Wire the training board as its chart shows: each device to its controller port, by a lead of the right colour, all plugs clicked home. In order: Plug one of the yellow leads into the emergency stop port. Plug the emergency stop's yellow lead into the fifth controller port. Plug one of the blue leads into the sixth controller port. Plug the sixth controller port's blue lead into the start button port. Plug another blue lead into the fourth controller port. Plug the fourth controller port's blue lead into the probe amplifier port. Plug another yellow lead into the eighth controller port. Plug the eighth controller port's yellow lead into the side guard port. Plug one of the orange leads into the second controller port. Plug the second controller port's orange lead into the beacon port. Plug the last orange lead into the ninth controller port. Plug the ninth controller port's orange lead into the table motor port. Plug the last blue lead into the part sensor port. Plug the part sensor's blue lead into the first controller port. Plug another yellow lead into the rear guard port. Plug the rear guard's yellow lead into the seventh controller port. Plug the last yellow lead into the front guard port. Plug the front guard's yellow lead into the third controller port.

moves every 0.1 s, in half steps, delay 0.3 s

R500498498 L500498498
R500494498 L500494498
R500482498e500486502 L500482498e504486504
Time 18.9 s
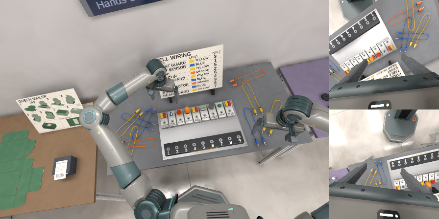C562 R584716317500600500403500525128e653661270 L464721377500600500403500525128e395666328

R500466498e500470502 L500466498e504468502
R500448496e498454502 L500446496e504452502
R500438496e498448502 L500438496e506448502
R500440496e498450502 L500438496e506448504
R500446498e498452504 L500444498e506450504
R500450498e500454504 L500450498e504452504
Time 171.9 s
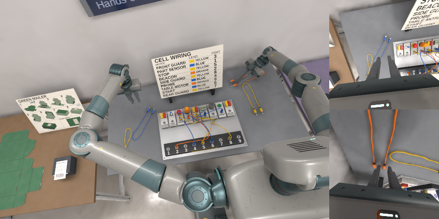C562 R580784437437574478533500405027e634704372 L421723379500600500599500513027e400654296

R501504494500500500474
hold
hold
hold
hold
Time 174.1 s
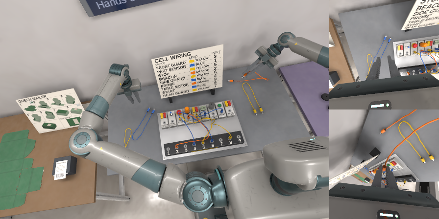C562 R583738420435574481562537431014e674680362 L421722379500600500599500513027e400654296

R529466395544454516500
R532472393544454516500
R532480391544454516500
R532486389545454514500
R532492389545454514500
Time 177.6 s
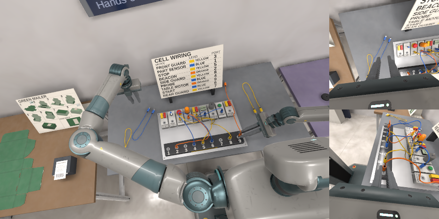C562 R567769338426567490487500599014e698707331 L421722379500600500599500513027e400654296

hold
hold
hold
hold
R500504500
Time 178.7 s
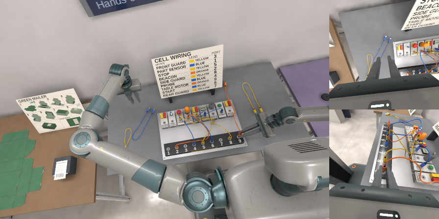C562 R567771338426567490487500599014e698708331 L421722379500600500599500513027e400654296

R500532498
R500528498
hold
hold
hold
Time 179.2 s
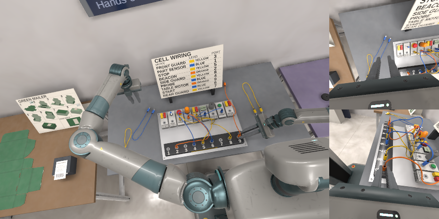C562 R567775338426566490487500599014e698709330 L422722379500600500599500513027e400654296

R502508498 L486494498
R502500498500500496510 L468488494
R502500498500500496504 L433478490
R498494498 L401466484
L368456479
R502494496 L354456476e494490483
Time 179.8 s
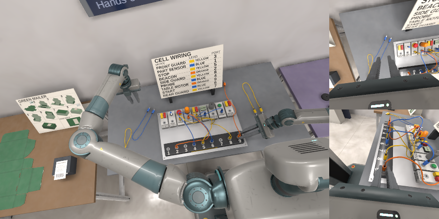C562 R567776338426566490487500599024e698710330 L419722379500600500599500513027e400654296

R510488499 L368482479e497496494
R522476503 L397512483
R537448509 L441534489
R550416516 L472538495
R556380535 L494528497
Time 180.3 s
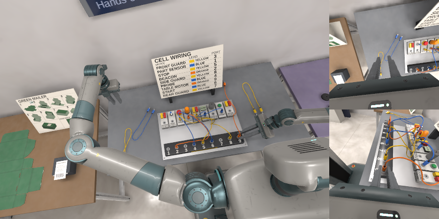C562 R567775338426567490487500599018e698710330 L394715376501600500599499513027e398653290

R552358555504496497500e533404494 L500516498
R534358565515486492500e510414519 L502506498
R514372566526474485500e486430547
R495408558535466480500e459452569
R481440552537460476500
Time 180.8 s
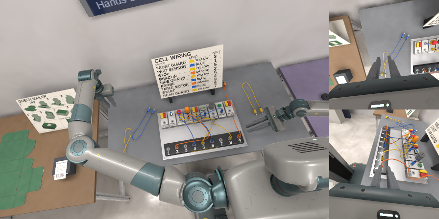C562 R576757344427567491487499599018e706695326 L386721375501600500599499513027e397656290

R474472561537456474500
R472488575538454472500
R472498593536454472500
R473502603533452474500
R472506607532452474500e403476585
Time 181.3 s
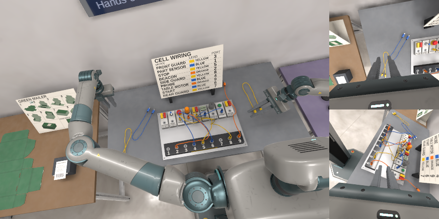C562 R576738357439579492462481591018e699684339 L386722375500600500599500513027e397656290

R474510608530450473500e397470580
R474514608528450471500e396474574
R474518610526448471500e393480567
R474526608524448471500e385488562
R477536606522446472500e386494554
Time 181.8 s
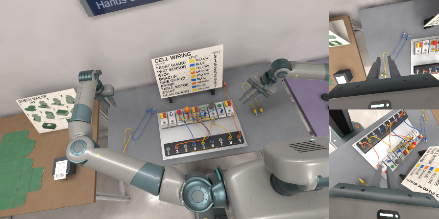C562 R570739379459591493429472565018e679680358 L386722375500600500599500513027e397656290

R477550600518446472500e385496548
R480560594516446472500e384502542
R483574585514446471500e383516536
R485584573511450473500
R489594557509462479500
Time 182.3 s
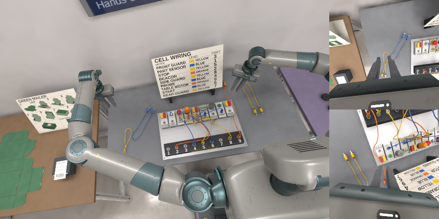C562 R564745402480598496405482527018e656677371 L386722375500600500599500513027e397656289

R493592539506476485500
R499576522505488493500
R501556510
R503534504
R502518500
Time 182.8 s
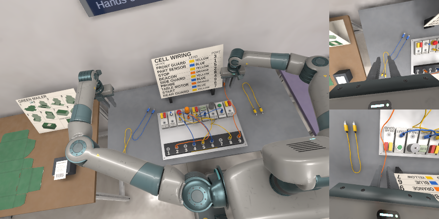C562 R560762417499600498400499494018e635682377 L386722375500600500599500513027e397656289

R502506498
hold
hold
hold
hold
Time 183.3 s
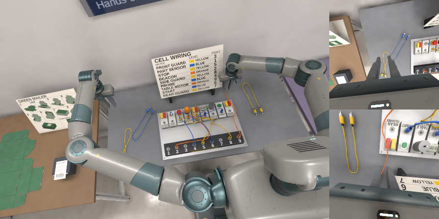C562 R560770419500600500400500492018e632686376 L386722375500600500599500513027e397656289

hold
L504496499
L506496499
hold
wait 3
R500524498
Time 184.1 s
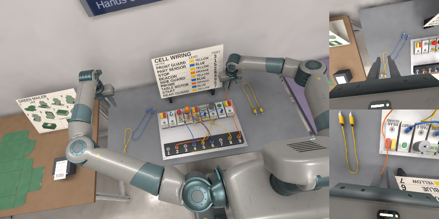C562 R560770418500600500400500492018e633686376 L386722375500600500599500513027e397656289

R497548496
R497568496
R498570498
R500562498
R502552496
R502534498
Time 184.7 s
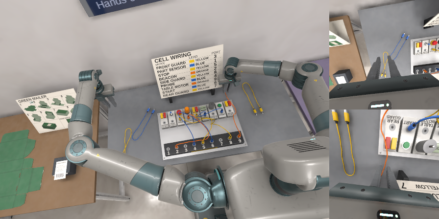C562 R559778418500600500400500492018e631690376 L386722375500600500599500513027e397656289

R502522498500500500482
hold
hold
hold
hold
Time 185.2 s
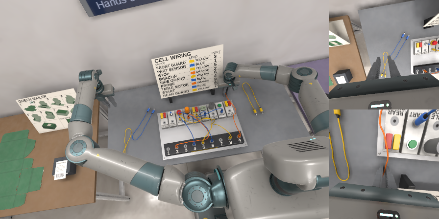C562 R559788418500600500400500492004e629696375 L386722375500600500599500513027e397656289

hold
R506498497502496500500
R529496498500478500500
R553494497500458500500
R571490499500444502500
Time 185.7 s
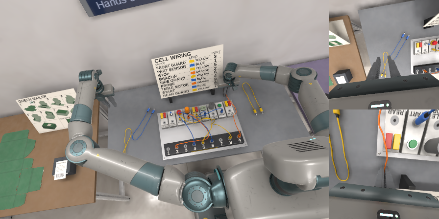C562 R559788418500600500400500492004e629696375 L386722375500600500599500513027e397656289

R573490495500438502500
R570492487500434500500
R568498474500434500500
R567500466500432498500
R563500466498436500531
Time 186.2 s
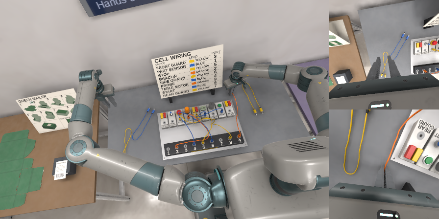C562 R570787418500600500408500460004e638694374 L386722375500600500599500513027e397656289

R543498475498454500500
R524498487
hold
hold
hold
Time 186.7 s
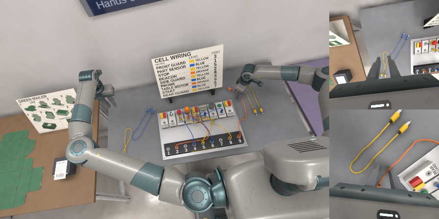C562 R582787412500600500434500425035e651692371 L386722375500600500599500513027e397656289

R500496500
R491484507
R482466516502500500506
R478440517
R484416514
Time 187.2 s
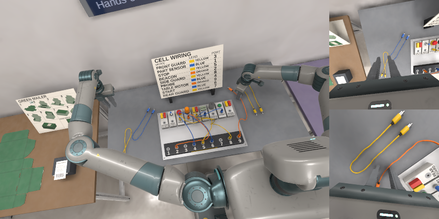C562 R582787412500600500435500424035e652692370 L386722375500600500599500513027e397656289

R491398507
R500388502
R502392498
R502404496
R502438498498500500500
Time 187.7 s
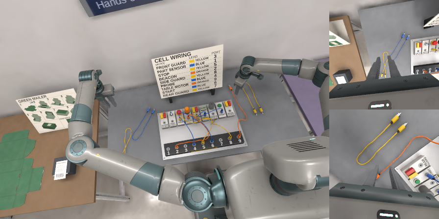C562 R579772415500600501435501424041e650685372 L386722375500600500599500513027e397656289

R500468498
R502492498
hold
hold
hold
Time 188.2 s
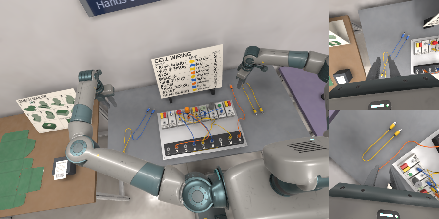C562 R579757415500600500435500424041e652677373 L386722375500600500599500513027e397656289

hold
hold
hold
hold
hold
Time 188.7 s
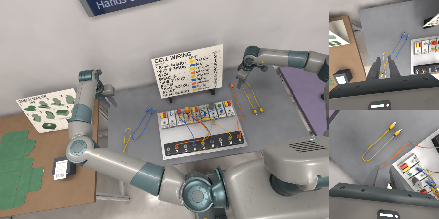C562 R579757415500600500435500424041e652676373 L386722375500600500599500513027e397656289

hold
hold
hold
hold
hold
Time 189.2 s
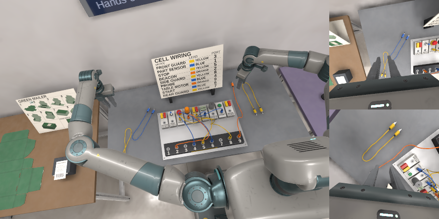C562 R579757415500600500435500424041e652676373 L386722375500600500599500513027e397656289

hold
hold
hold
hold
hold
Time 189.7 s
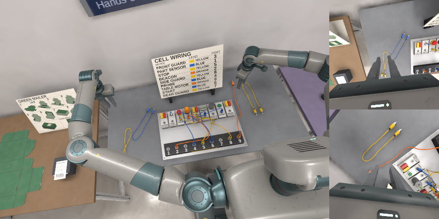C562 R579757415500600500435500424041e652676373 L386722375500600500599500513027e397656289

hold
hold
hold
hold
hold
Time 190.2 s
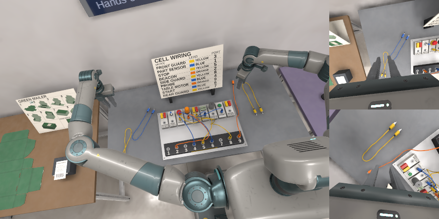C562 R579757415500600500435500424041e652676373 L386722375500600500599500513027e397656289

hold
hold
hold
hold
hold
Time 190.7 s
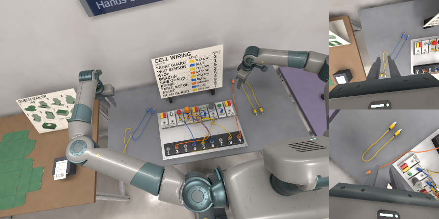C562 R579757415500600500435500424041e652676373 L386722375500600500599500513027e397656289

hold
hold
hold
hold
hold
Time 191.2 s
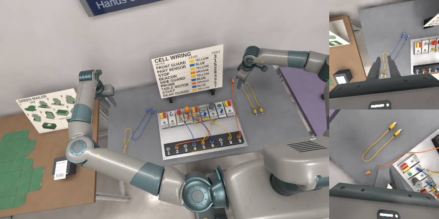C562 R579757415500600500435500424041e652676373 L386722375500600500599500513027e397656289

hold
hold
hold
hold
hold
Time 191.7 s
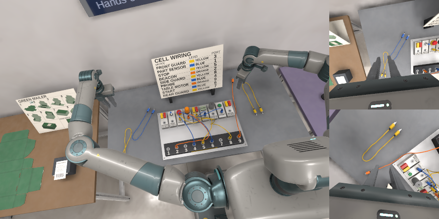C562 R579757415500600500435500424041e652676373 L386722375500600500599500513027e397656289

hold
hold
hold
hold
hold
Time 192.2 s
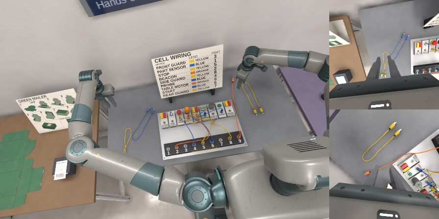C562 R579757415500600500435500424041e652676373 L386722375500600500599500513027e397656289

hold
hold
hold
hold
hold
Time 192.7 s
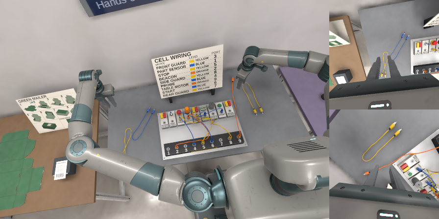C562 R579757415500600500435500424041e652676373 L386722375500600500599500513027e397656289

hold
R501504506504504500486
R500510516508508501500
R499518528518520502500e496504501
R500522534530534506500
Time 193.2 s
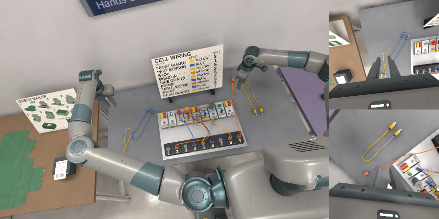C562 R579757415500600500435500424041e652676373 L386722375500600500599500513027e397656289

R499526542541546509500
R498528548551554514500
R498532552554556519500
R498534552553556525500
R496534550555554529500
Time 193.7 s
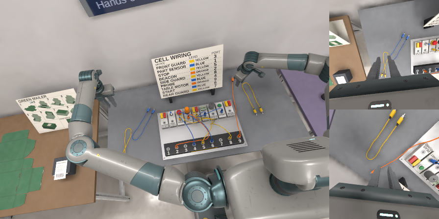C562 R578761423499598519420511440027e653678372 L386722375500600500599500513027e397656289

R498536546552552533500
R499534542546544532500
R501532536539534529500
R500530530526522519500
R503528525
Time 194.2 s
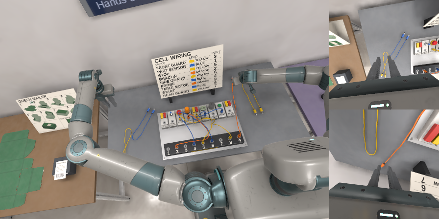C562 R577769434497583555402509482027e657689370 L386722375500600500599500513027e397656289

R502518518
R502510512
R501504504
hold
hold
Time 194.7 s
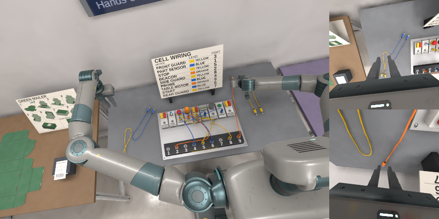C562 R577775440497574567400500495027e656700367 L386722375500600500599500513027e397656289

hold
R501512510
R499526524
R499540536
R499544540
R501540536
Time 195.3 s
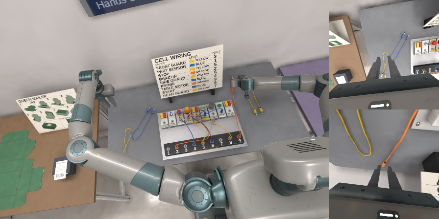C562 R577777441497574567400500495027e656700367 L386722375500600500599500513027e397656289

R500532528
R502520516
R501512506
hold
hold
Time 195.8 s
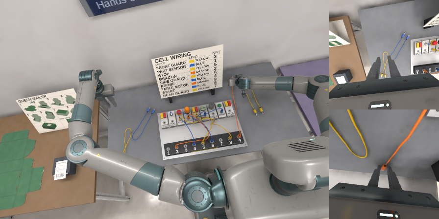C562 R576785449497575567400500495027e650704368 L386722375500600500599500513027e397656289

hold
R502504498500500500474
hold
hold
hold
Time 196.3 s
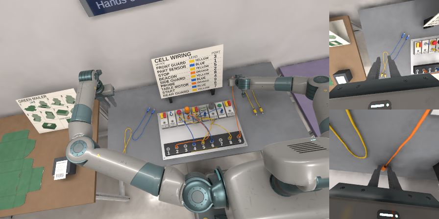C562 R576786449497574567400500495026e650705368 L386722375500600500599500513027e397656290

hold
hold
L502496498
hold
hold
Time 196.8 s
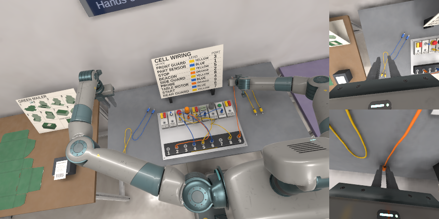C562 R576786449497574567400500495014e650705368 L386722375500600500599500513027e397656290

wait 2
R502488498
R500468496
R499432494498502504500
R496404487497504510500
R493388479491510523500
R486392466483516538500
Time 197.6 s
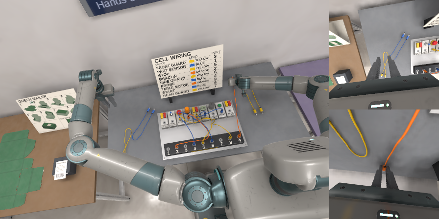C562 R576784449497574567400500495014e650705368 L386722375500600500599500513027e397656290

R480404451476522549500
R473418440471526555500
R467434427467528554500
R462446419465528554500
R459458412463528552500
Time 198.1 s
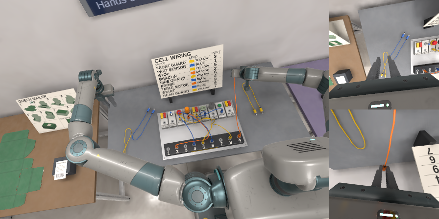C562 R573762443486579560403478506014e658695367 L386722375500600500599500513027e397656289

R459466410461530552500
R457470408458530549500
R457474406454530547500
R455476406452528544500
R456480404451528540500
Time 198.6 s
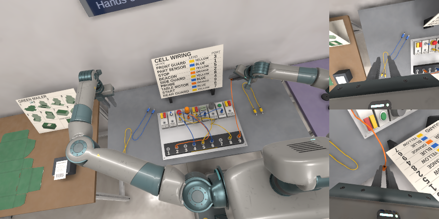C562 R565752426466583544422449536014e666695364 L386722375500600500599500513027e397656289

R455480406451528538500
R456482404449528536500
R457482406445528533500
R458482404444526531500
R458482404442526529500e499526490
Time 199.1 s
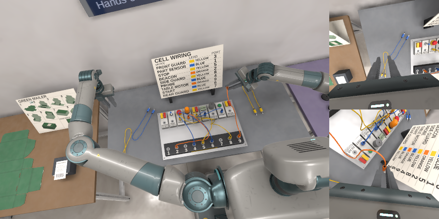C562 R555747406448582525450447569014e670700360 L386722375500600500599500513027e397656290

R456482404442524527500
R455492406441524523500
R453508407441522521500
R455550422452516516500
R459590438466510512500
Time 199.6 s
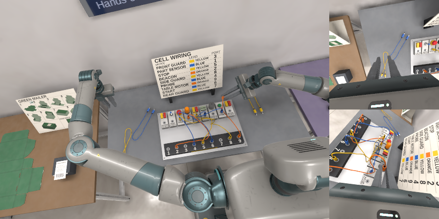C562 R545744386433574504476474593014e670706357 L386722375500600500599500513027e397656290

R469612460483506506500
R479608477
R489582489
R495556495500500500500
R498532498
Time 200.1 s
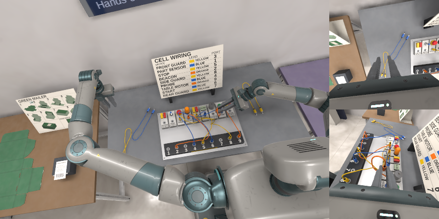C562 R536759373426567490487500599014e667719353 L386722375500600500599500513027e397656290

R500516500
R502506498
hold
hold
hold
